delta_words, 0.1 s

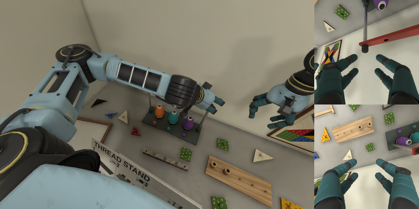R 364 352 236, 0 100 0, -74 0 68, 41, tips 19 -29 131, 19 28 131, -19 28 131, -19 -29 131. L 204 351 317, 67 62 42, -54 0 84, 40, tips 19 28 131, 19 -28 131, -19 -28 131, -19 28 131. Base. Head 28 50. Camera 633, 0 77 64, 100 0 0

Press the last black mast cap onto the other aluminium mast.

R right 2 up 9 near 18 open 11t500494500i500507500m500507500r500493500 L left 50 up 26 away 4 tipnear 1 ccw 1 tipleft 1 open 11t500506500i500493500m500493500r500507500 B500500500 E499500
